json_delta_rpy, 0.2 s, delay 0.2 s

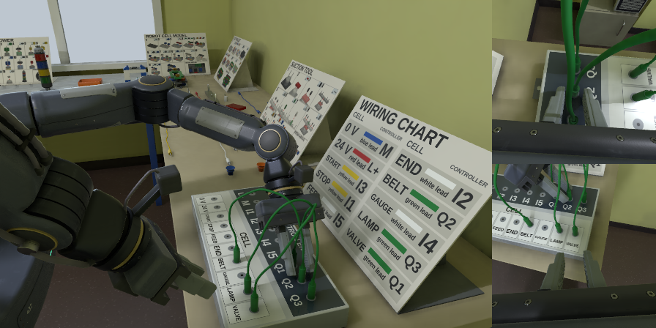R 421 -167 925, 63 20 -75, 30 -95 0, 26. L 601 -94 846, -1 -65 -76, -100 1 0, 25. Base. Camera 386 -538 1267, 24 88 -42, 97 -26 0

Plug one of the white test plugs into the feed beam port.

{"left": {"position": {"x": 0.4, "y": 7.7, "z": 0.1}}}
